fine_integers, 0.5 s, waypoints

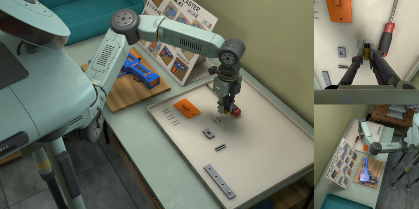R 697 -151 64, 0 0 -100, 100 -3 0, 13. Base. Camera -41 -734 1004, 43 56 -71, 78 -62 -3
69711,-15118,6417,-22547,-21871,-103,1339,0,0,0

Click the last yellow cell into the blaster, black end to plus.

69548,-14671,8159,-22732,-21660,-84,0,2,0,0
